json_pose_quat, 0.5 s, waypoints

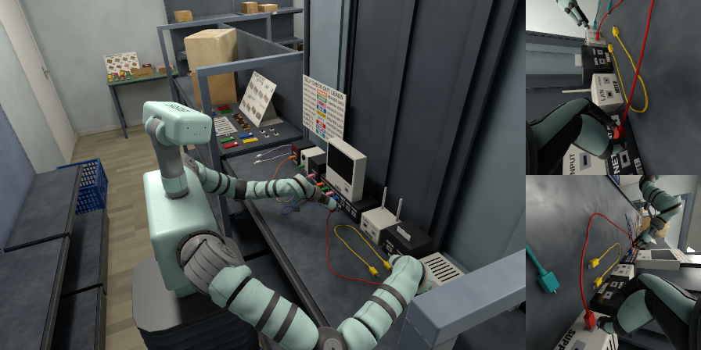R 587 -289 86, 63 1 -77, -1 100 0, 14, tips 13 21 104, 13 58 105, 5 37 62. L 560 85 73, 51 39 -77, -61 79 0, 4, tips 13 -27 104, 14 -51 105, 5 -38 53. Base. Camera -9 -773 882, 27 80 -53, 93 -36 -7
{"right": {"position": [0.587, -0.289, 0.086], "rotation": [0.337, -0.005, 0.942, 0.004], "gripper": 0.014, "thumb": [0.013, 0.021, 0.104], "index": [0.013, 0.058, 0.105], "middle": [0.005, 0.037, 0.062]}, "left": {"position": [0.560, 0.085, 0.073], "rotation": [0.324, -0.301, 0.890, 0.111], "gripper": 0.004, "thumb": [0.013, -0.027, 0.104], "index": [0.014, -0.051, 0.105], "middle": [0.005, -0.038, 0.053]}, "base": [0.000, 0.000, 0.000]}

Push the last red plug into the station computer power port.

{"right": {"position": [0.587, -0.288, 0.086], "thumb": [0.013, 0.021, 0.105], "index": [0.013, 0.057, 0.105], "middle": [0.005, 0.037, 0.063]}, "left": {"position": [0.566, 0.063, 0.077], "rotation": [0.338, -0.131, 0.931, 0.045], "gripper": 0.000, "thumb": [0.014, -0.040, 0.099], "index": [0.015, -0.037, 0.100], "middle": [0.005, -0.038, 0.052]}}
